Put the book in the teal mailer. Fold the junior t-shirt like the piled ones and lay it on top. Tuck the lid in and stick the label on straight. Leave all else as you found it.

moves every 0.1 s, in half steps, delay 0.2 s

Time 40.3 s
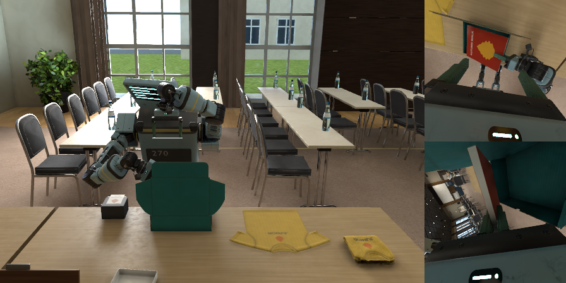C517 R447684676586550501450586498009e342694712 L450622665499600500400499498110e506604704

R518514487502500499500
R517520490501500502500e511498492
R513526493500500503500e508500497
R510526497
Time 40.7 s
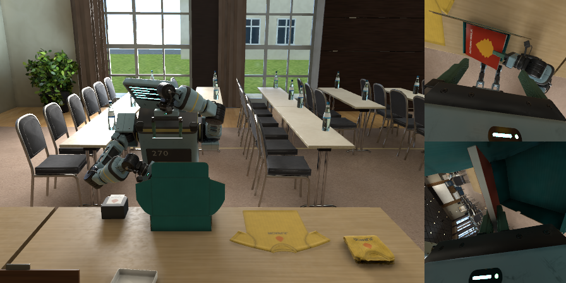C517 R450687674586551502449586500009e345695711 L450622665499600500400499498110e506604704

R508528501500500500500
R506522501
R504514502500500500500
R501508502
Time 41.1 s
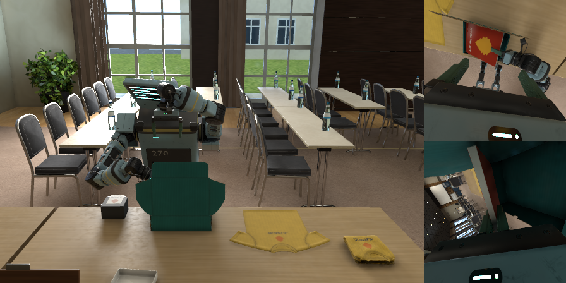C517 R453693673585553501447585500009e347696711 L450622665499600500400499498110e506604704

hold
R500498500
hold
hold
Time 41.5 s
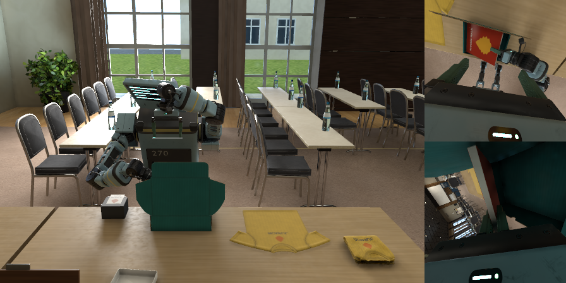C517 R453695673584554501446584500009e347697711 L450622665499600500400499498110e506604704

Re486480490
Re473460483
Re462442478
Re452422471
Re469440481
R497498500e480452485
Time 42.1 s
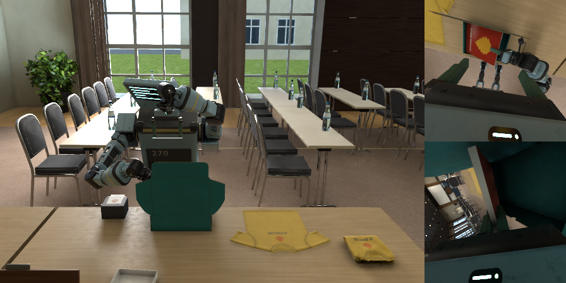C517 R454695674584554502446584499009e344691709 L450622665499600500400499498110e506604704

Re486466490
hold
hold
R500502500
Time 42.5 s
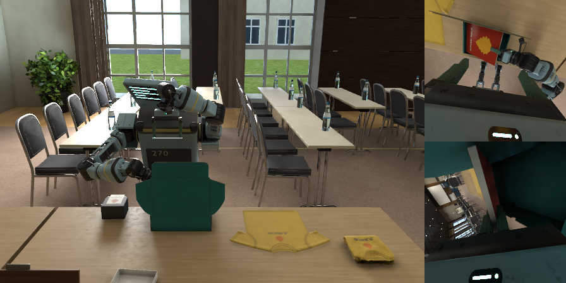C517 R454695673584554502446584499009e338680705 L450622665499600500400499498110e506604704

R503508500500502500500
R506516501
R507518500500500500500
R506522498501500502500
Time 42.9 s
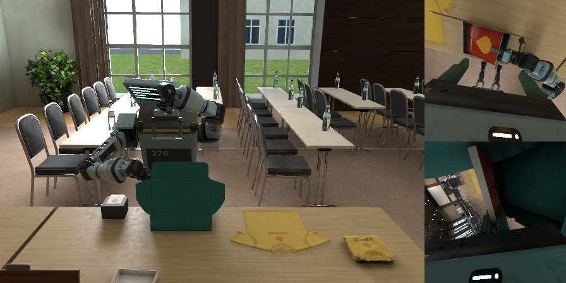C517 R454697673584555501445584500009e339680705 L450622665499600500400499498110e506604704

R506520498500500503500
R506520501
R506520501500500500500
R506516501498500501500
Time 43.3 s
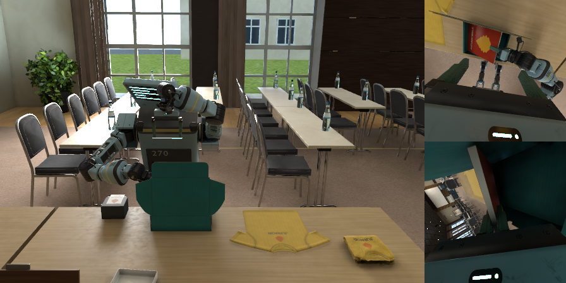C517 R455701673582557501443582500009e340682705 L450622665499600500400499498110e506604704

R504510499
hold
R500504500
hold
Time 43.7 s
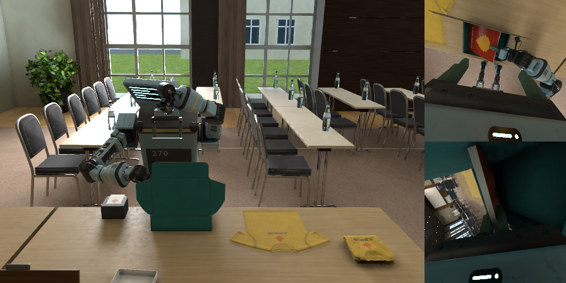C517 R456705673582558501442582499009e342683705 L450622665499600500400499498110e506604704

hold
R500498500500500497500
hold
hold
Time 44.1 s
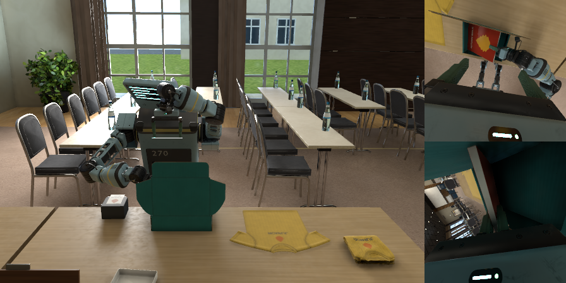C517 R456705673582557501443582499009e341683705 L450622665499600500400499498110e506604704

R500496500500500500500
R500498500
hold
hold
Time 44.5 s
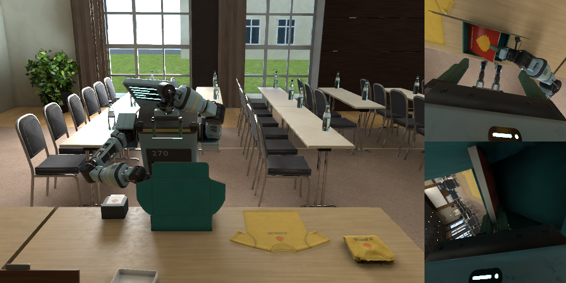C517 R456705673582557501443582499009e341683705 L450622665499600500400499498110e506604704

R500500500501500502540
R501500502500500503540
R501502502500502503540
R501500502501502502540
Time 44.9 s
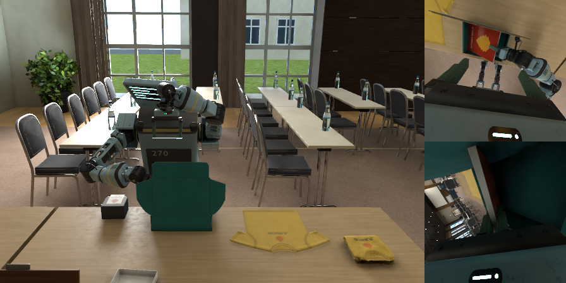C517 R456705673582557501443582500013e342683705 L450622665499600500400499498110e506604704

R500500500501500502540
R500500500500500500540
R500498500500500500540
hold
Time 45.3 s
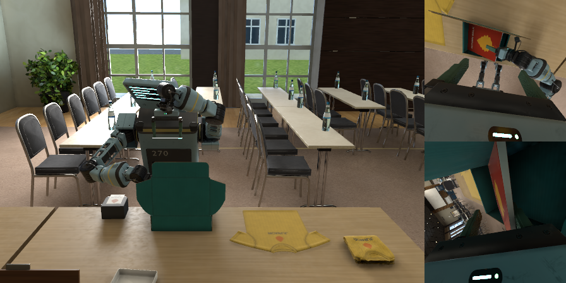C517 R456705673581559500441581500071e342683705 L450622665499600500400499498110e506604704

hold
hold
hold
hold
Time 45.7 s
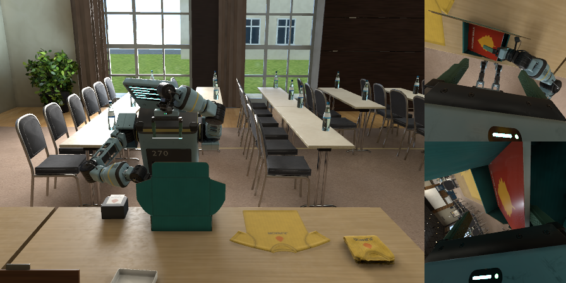C517 R456705673581558500442581500110e342683705 L450622665499600500400499498110e506604704

R499498498
hold
R500498500500500503500
R498502501499500506500
R498506501500500510500
R500508500499500513500
R503510500499498516500
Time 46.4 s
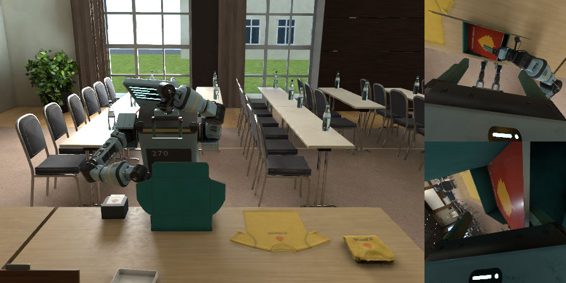C517 R456706673579561500439579500110e342682704 L450622665499600500400499498110e506604704

R501512502500498517500
R500512500500500517500
R498512501500500517500
R498510501500500517500
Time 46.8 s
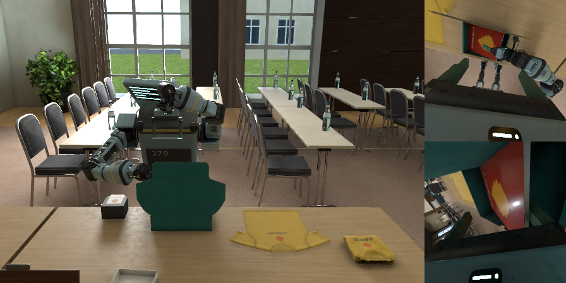C517 R456708673572570501430572499110e345679702 L450622665499600500400499498110e506604704

R500510500500500517500
R500512500500500517500
R500512500500500517500
R498510501500500517500
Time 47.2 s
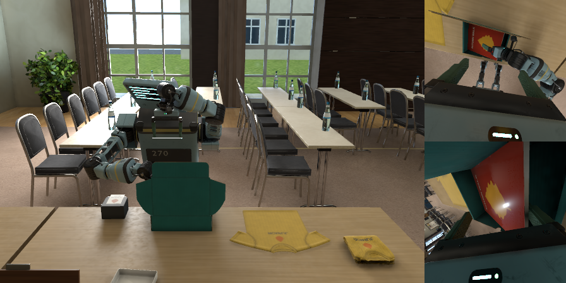C517 R456711673562578501422562499110e349676699 L450622665499600500400499498110e506604704

R497508500500500517500
R497510500500500517500
R497508500499500516500
R497508500499500516500e519480489
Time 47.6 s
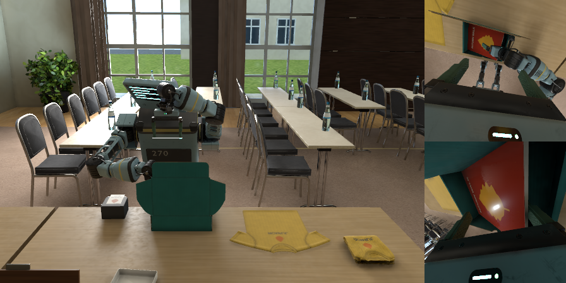C517 R456713673551586501414551499110e353673696 L450622665499600500400499498110e506604704

R497508500500500517500
R496506501500500517500
R496508501500500517500
R497506500500500517500
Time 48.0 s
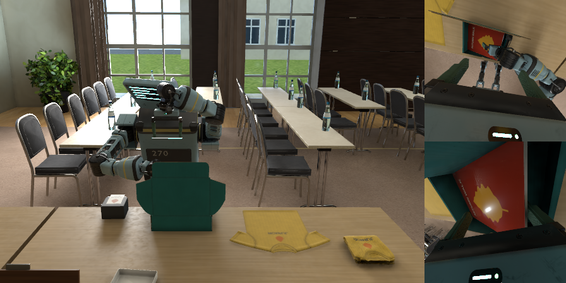C517 R455715673540591500409540499110e358670694 L450622665499600500400499498110e506604704

R497508500500500517500
R497506500500500514500
R497504500501500512500
R497502500500500507500
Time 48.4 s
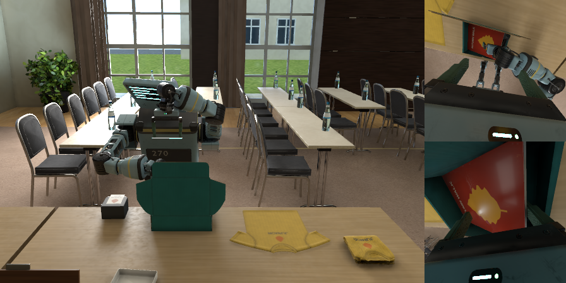C517 R454717673529596500404529499110e363667692 L450622665499600500400499498110e506604704

hold
R500500500
hold
hold
R500504500500500503500
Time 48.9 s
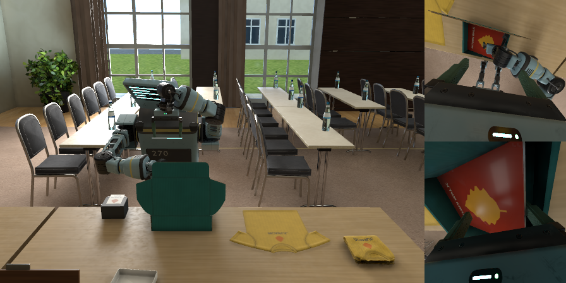C517 R454718673525597500403525499110e365666692 L450622665499600500400499498110e506604704

R498508501500500507500
R496512501500500510500
R496514501498500511500
R496518501499500513500
R496518501501500512500
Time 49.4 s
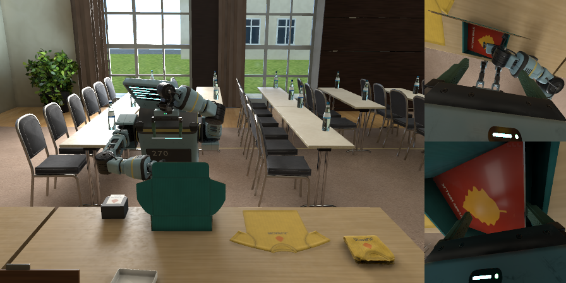C517 R453719673520598500402520499110e367666692 L450622665499600500400499498110e506604704

R497516500501500512500
R494516499499500513500
R494518499500500510500
R497518500499500508500
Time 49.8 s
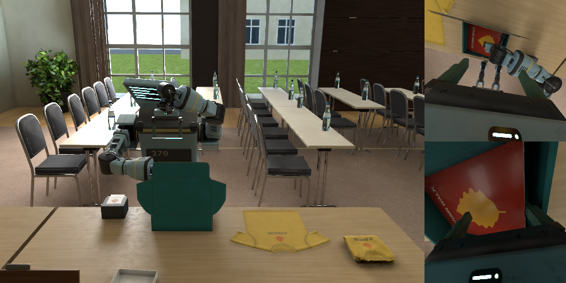C517 R452723673511599500401511499110e370666691 L450622665499600500400499498110e506604704

R497518500499498508500
R496518501501500509500
R496518501501500509500e514498500
R496518501500500507500e510496500
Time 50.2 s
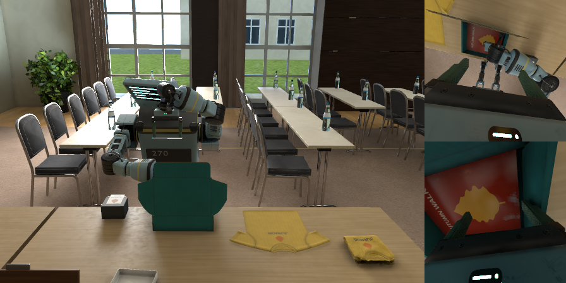C517 R451727673504600500400504498110e374667691 L450622665499600500400499498110e506604704

R494514499499500506500
R496510501
R497508500
R497504500500500500500
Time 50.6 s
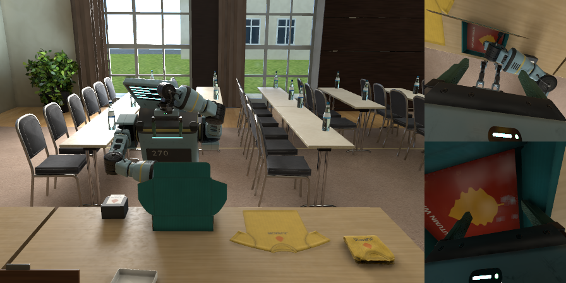C517 R451731673499600500400499499110e376666691 L450622665499600500400499498110e506604704

hold
R500500500
R500498500
R506486501
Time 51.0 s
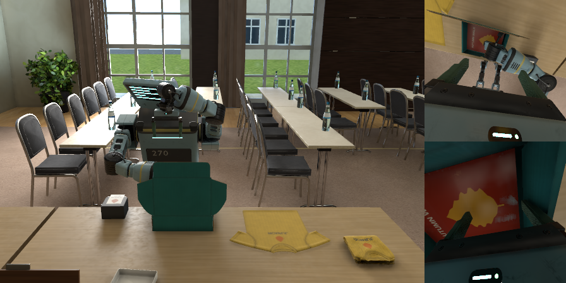C517 R450732673498600500400498498110e377667691 L450622665499600500400499498110e506604704

R510470500500500497500
R513450501499500496500
R510434500
R507430503
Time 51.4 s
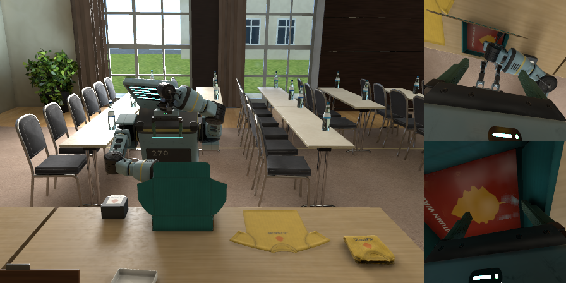C517 R452727673499600500400499499110e377666691 L450622665499600500400499498110e506604704

R503434510
R491448529e485470496
R479464547e473478497
R473478559e467492499
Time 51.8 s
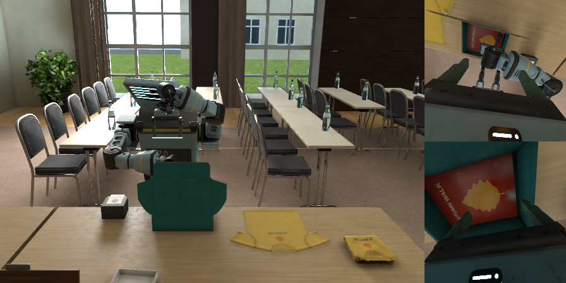C517 R453712675500600500400500499110e377659690 L450622665499600500400499498110e506604704

R471486563e467498502
R471490563e470498502
R472490564
R471490565
